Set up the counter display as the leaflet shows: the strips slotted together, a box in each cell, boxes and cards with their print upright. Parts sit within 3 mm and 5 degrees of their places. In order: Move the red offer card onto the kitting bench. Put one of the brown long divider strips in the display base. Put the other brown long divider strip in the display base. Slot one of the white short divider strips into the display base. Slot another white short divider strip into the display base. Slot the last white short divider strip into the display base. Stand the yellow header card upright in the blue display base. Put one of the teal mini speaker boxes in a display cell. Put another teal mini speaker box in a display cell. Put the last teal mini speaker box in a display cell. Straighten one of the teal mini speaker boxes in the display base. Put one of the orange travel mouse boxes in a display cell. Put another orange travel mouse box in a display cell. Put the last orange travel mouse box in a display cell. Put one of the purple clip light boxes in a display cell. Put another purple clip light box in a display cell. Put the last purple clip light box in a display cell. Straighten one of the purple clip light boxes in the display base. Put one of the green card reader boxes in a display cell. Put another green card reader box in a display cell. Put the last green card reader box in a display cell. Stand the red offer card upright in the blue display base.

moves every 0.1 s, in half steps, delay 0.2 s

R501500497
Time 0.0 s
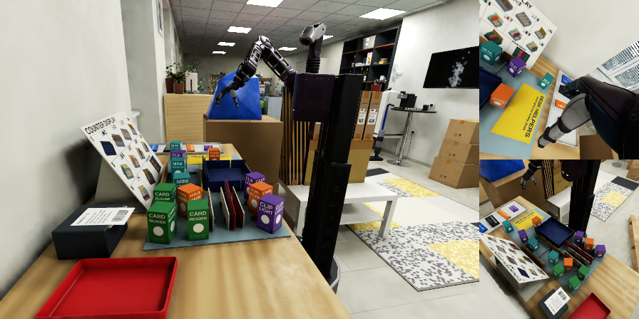C518 R485525543500600500400500504081t513490603i518589604m503589605r489590602l476588586e528448598

hold
Ri501500500r500491501l500498501
Rm501500500r500464495l502480506
Ri502500500m502500500r502447472l505455497
Rr502458456l506449473
Rr502482464l503469461
Rl502491469
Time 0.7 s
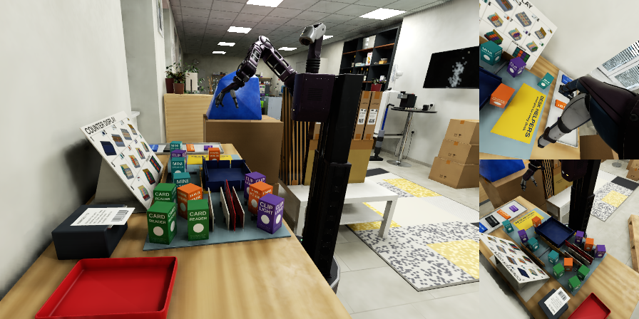C518 R485525543500600500400500504081t513490603i519589604m505589605r490541585l480552588e528448598

Rl500500489
Rr500500496l501500496
Rr500500498 B500503502
Rr500500498l500501498 B500509506
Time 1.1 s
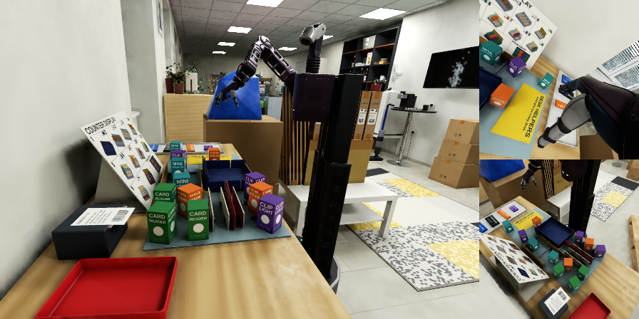C518 R485525543500600500400500504081t513489603i520589604m505589605r491533559l482532552e528448598

B500519512
B499528519
B498537525
B498546530
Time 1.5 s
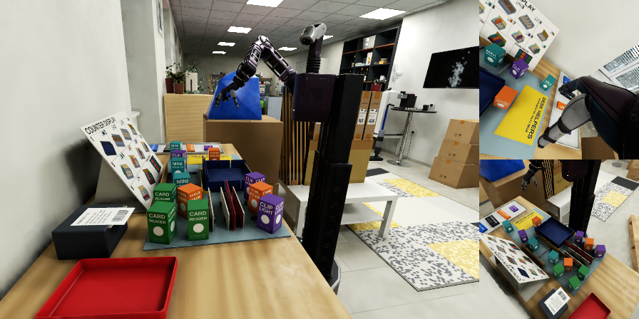C518 R485525536500600500400500502081t513489603i520589604m505589605r492533556l482533550e526448588

B498553534
B498558538
B497563542
R504498498 B496567545
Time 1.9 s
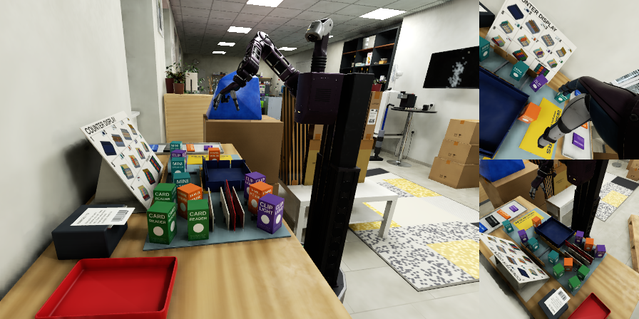C518 R486525504500600500400500493081t513489603i520589604m505589605r492533556l482533550e523448559

B496569546
B496571546
B496570546
B496569545
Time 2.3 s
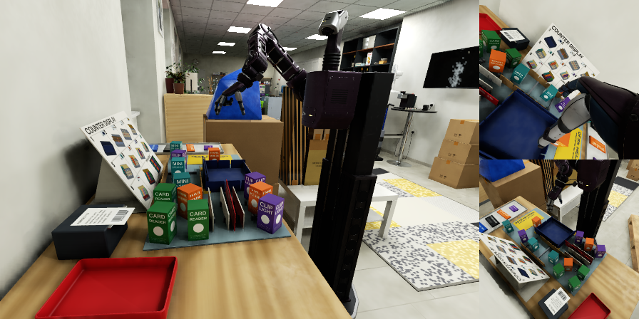C518 R494525461500600500402500479081t513489603i520589604m505589605r492533556l482533550e523448520

B497565543
B498560540
B498556537
B498549532
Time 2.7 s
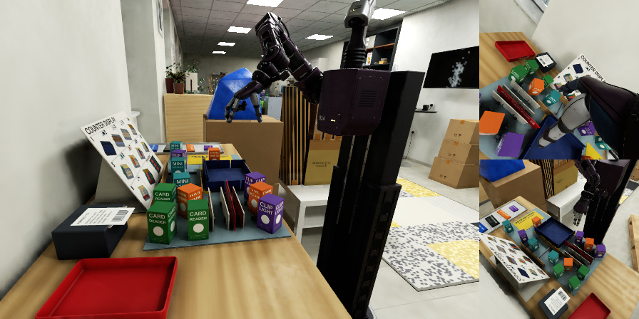C518 R507525419500600501406500467081t513489603i520589604m505589605r492533556l482533550e527448482

B498541527
B499532522
B499523516
B499514509
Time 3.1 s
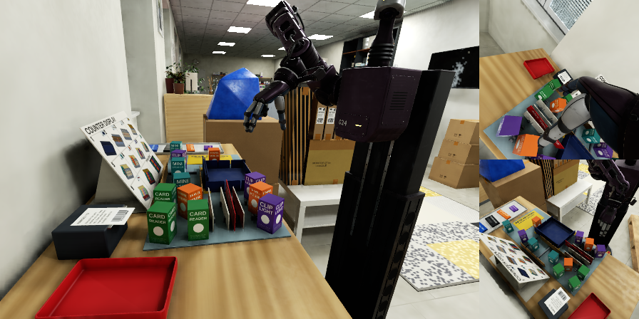C518 R521525388500600501409500458081t513489603i520589604m505589605r492533556l482533550e533448458

hold
hold
hold
hold
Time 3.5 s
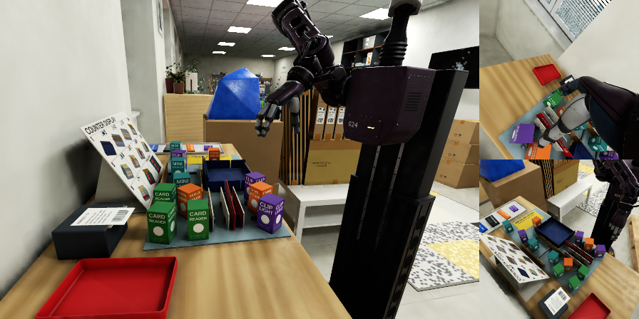C518 R523525384500600501410500456081t513489603i520589604m505589605r492533556l482533550e535448454

hold
hold
hold
hold
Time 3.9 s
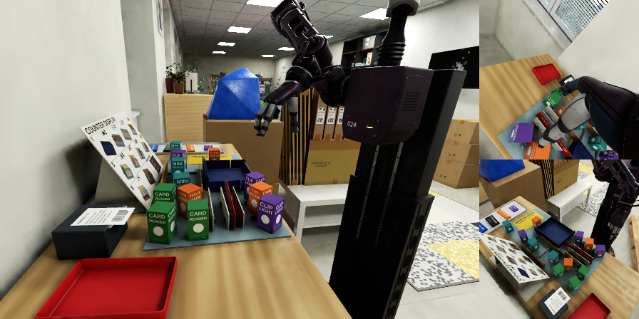C518 R523525385500600500410500456081t513489603i520589604m505589605r492533556l482533550e535448454

hold
R500500500
R492502506497500499500
R478508515494502496500e472522529
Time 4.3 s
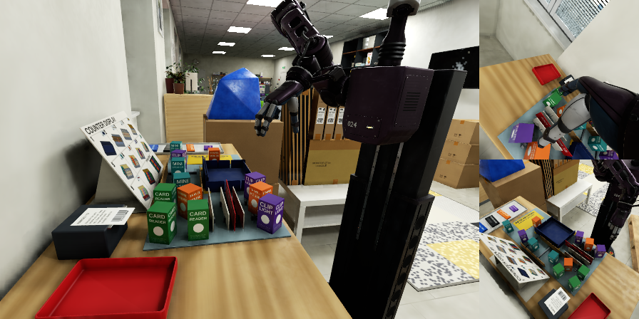C518 R523525385500600500410500456081t513489603i520589604m505589605r492533556l482533550e535448454

R464516527489504496500e457538548
R450524538487504495500e448552566
R441532551484508495500e447566582
R436542565484510495500e449580596
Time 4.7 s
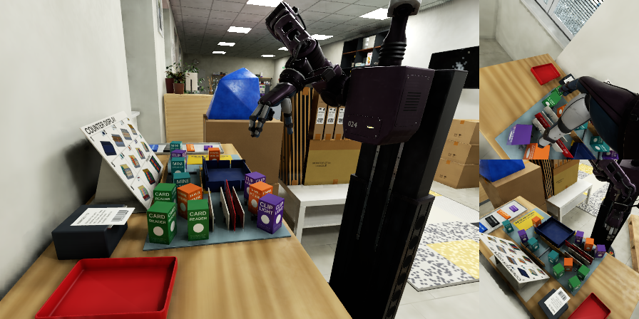C518 R517527388502600495409500458081t513489603i520589604m505589605r492533556l482533550e527455463

R438552577483514497500e459590607
R441560589484516499500e474594611
R447566597487520500500e489598614
R458566601489520501500e506590608
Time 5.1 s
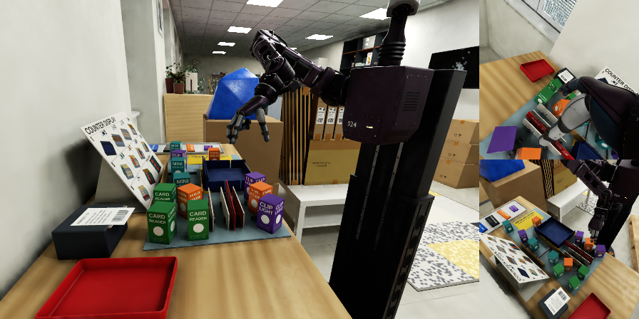C518 R503537403505598482406498465081t513489603i520589604m505589605r492533556l482533550e518473485

R468562598492520502500e520578599
R478554591495518503500e528564584
R489544577497516504500e529550568
R495532558500514504500e525536550
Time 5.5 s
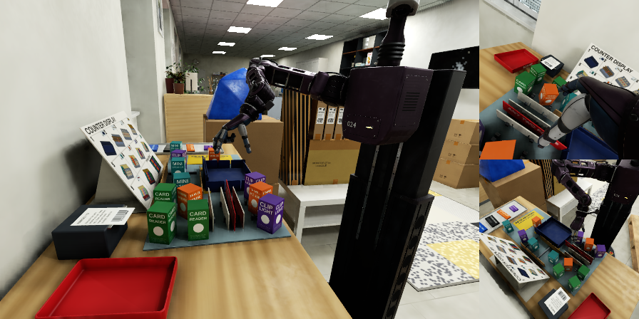C518 R494551424501597474402496479081t513489603i520589604m505589605r492533556l482533550e521490506

R498520537
hold
R501502502500502500500
hold
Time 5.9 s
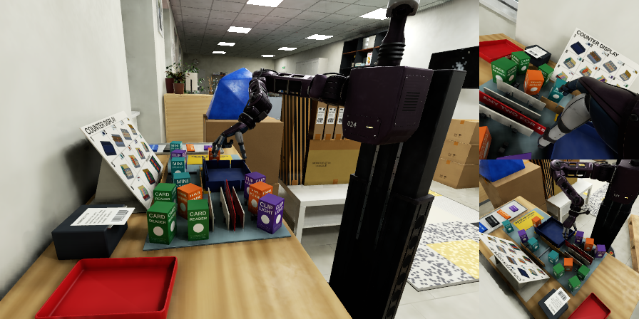C518 R493557435497596474401494487081t513489603i520589604m505589605r492533556l482533550e525495514

hold
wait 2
R503498496
hold
R503498496
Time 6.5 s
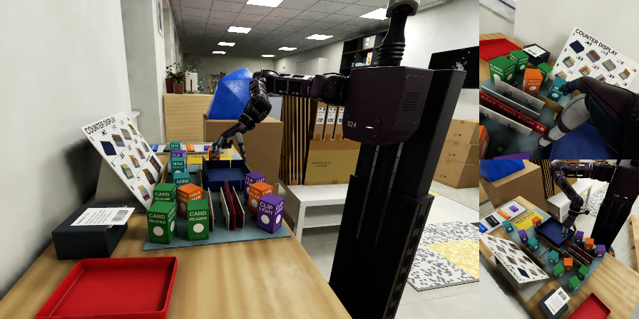C518 R493557435497596474401494488081t513489603i520589604m505589605r492533556l482533550e525495514

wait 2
Rt500503501i500496501m500497500
R502502499t500506502i500494502r500500499
R501504497t500521504i499488503m500489501r500500498l500500498
R501508497t500509500i500489500m500490500r500501500l501500500
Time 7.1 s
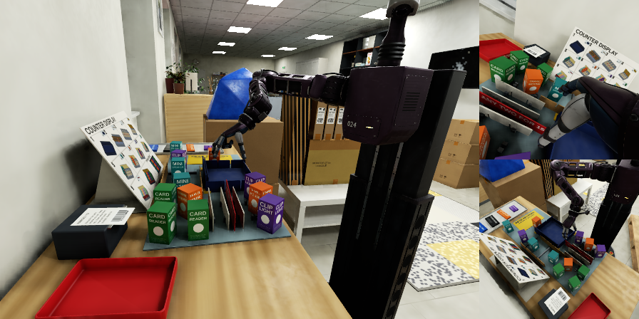C518 R493557434497596473401494487079t513494605i520584606m505587605r492533556l482533550e525495513

R501514497t500508499m500489500l500500501
R499520498t500502498i501496498m500489499r500500501l500500501
R499530498t500507499i500492499m500488500
R501542497t500511500i500489500m500488500
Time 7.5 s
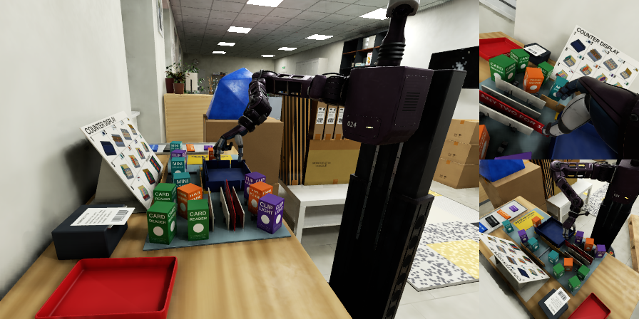C518 R492560434497596473401494487056t513505605i520574605m505573605r492534556l482533550e524496513

R501556497t500511500i500488500m500488500
R501564497t500510500i500488500m500488500
R502556499t500510500m500495500e492522488
R502538499t500506500i500495500m500495500
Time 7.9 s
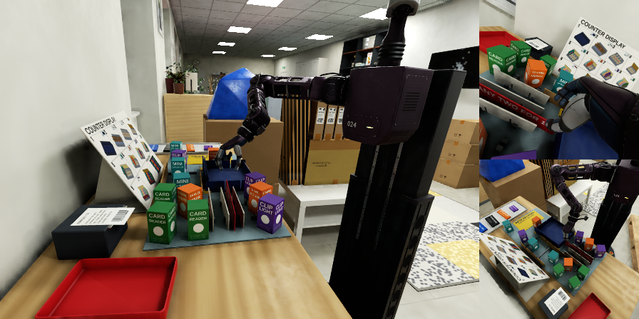C518 R492571434497596473401494487029t513517605i520560605m505558605r492534556l482533550e522502510

R502518499t500504500i500497500
R502506499t500505499i500497500m500497499r500500499
Rt501517494i499491497m500492496r500500498l501500498
Rt500506498i500497499m500497499r500500499l501500500
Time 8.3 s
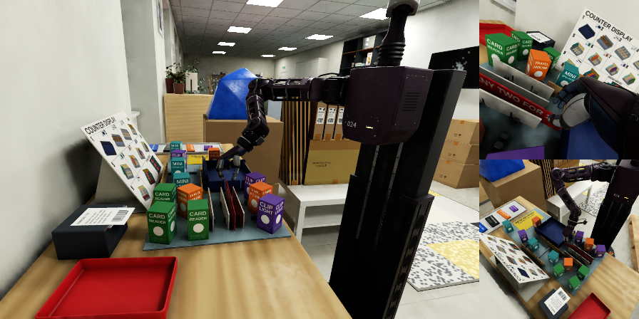C518 R492576434497596473401494487017t513524605i520554605m505553605r492534556l482533550e521504508

R502500499t500496501i500502500m500502501
R502516499i501505502r500500501l500500501
R502530499
R501534497
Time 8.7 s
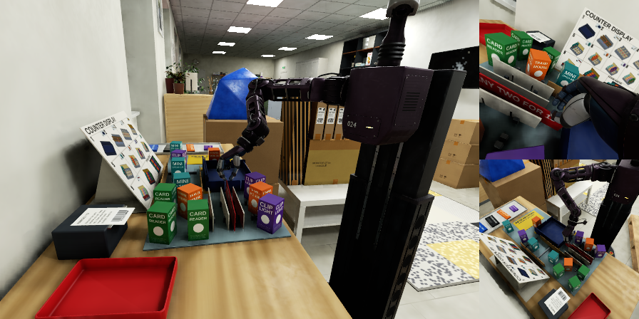C518 R492578434497596473401494487012t513527604i520552605m505552605r492534555l482533550e521505508

R501528497
R502516499
hold
hold
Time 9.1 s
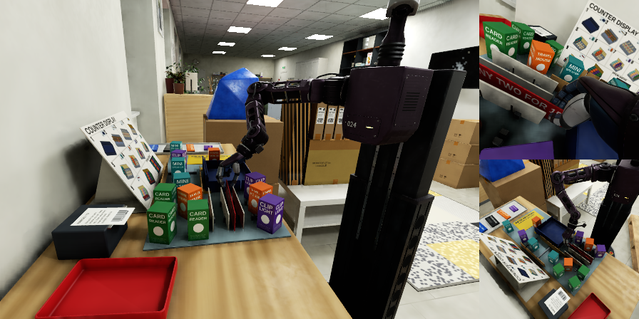C518 R492584434497596473401494487015t513525604i520554606m505553605r492534556l482533550e521508507

Rt500504500i500494499m500496500
hold
Rt500504500i500494500m500496500
Rt500504500i500496500m500496500
Ri499496500m500496500
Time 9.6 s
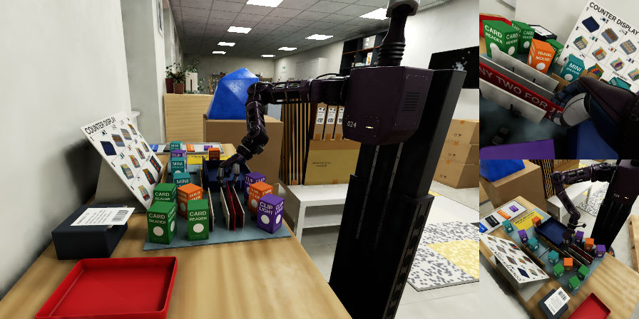C518 R492584434497596473401494487008t513528604i520548605m505549605r492534556l482533550e521508507

Rt500504500i499495500m500495500
Rt500504500m500495500
Rt500502499i500499499m500500499
Rt500507497i499498498m500499498r500500499l500500499
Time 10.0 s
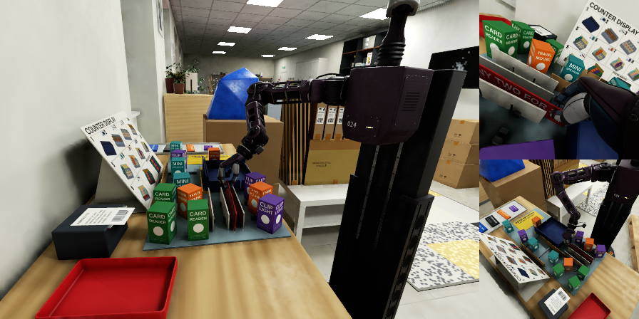C518 R492584434497596473401494487001t513531605i520544606m505545605r492534556l482533550e521508507

Rt501512495i499496497m500497497r500500497l500500498
Rt501510496l501500498
Rt501509497i499495498m499495498r500500497l501500498
Rl501500498
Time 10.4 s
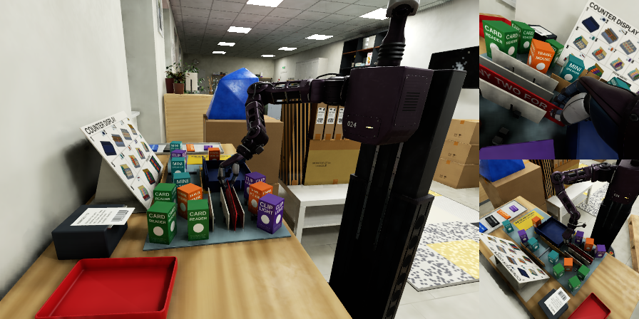C518 R492584434497596473401494487000t513533604i520544605m506545604r492533554l482533549e521508507

Rr500500498l500500498
Rm500496498r500500498l500500498
R501496497
R501478497r500500498l500501498
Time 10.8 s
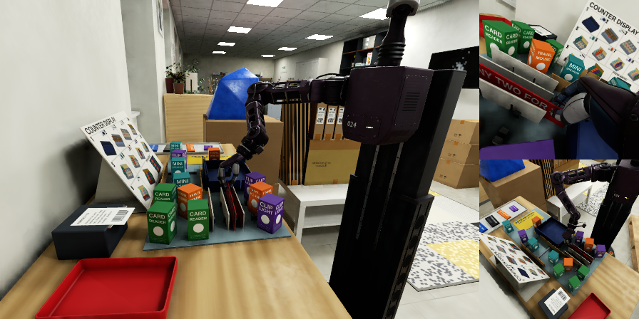C518 R492584434497596473401494487000t513533604i520544605m505545605r492533551l482533546e521508507

R503456496
R507434488e501462506
R513422471500498500500r500501499l500501499e494458492
R522438440
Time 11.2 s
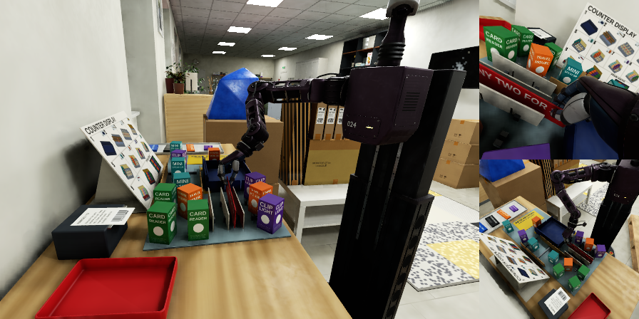C518 R492578433497596473401494488000t513533604i520544605m505545604r492533549l482534544e521504508

R529462414
R533480399500498500500e462490405
R534488396r500501499e466492399
R536496396500498500500e473498391
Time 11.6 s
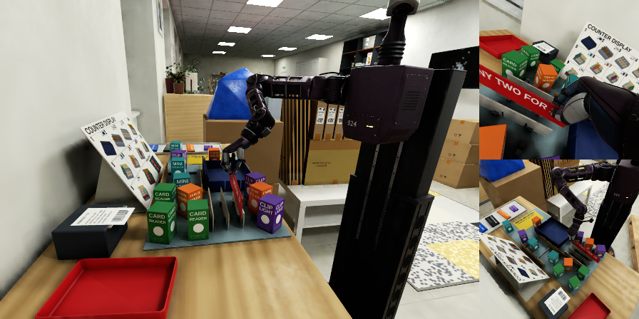C518 R497566420497596473401494487000t513533604i520544605m505545604r492534548l482535543e515500495

R536504397500498500500
R536512400
R536516400500498500500r499501499e497510390
R536522402e508500385
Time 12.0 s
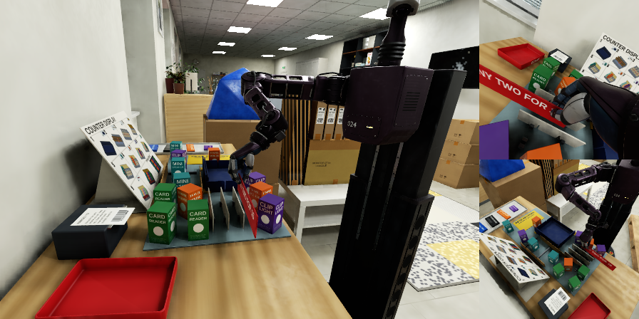C518 R505567396498596474401494485000t513533604i520544605m505545604r492535547l482535543e511501472

R536524402
R533526408500498500500e520520405
R529524419
R523520438498498501500
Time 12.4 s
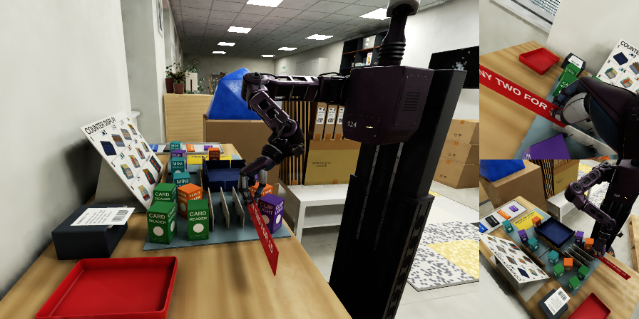C518 R512572375498597474402494484000t513533604i520544605m505545604r491536547l482535543e514504449

R517512458
R510506479
hold
hold
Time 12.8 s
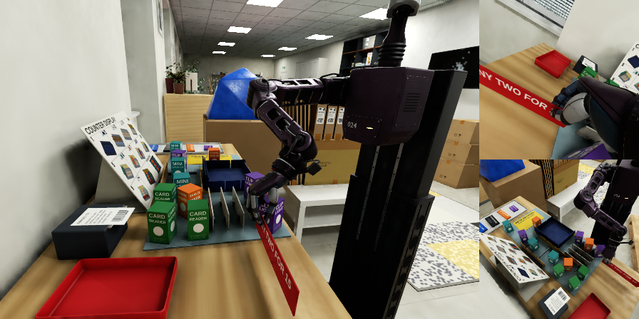C518 R515575366499596474402494483000t513533604i520544605m505545604r491536547l482535543e517507440

hold
hold
hold
R501498502
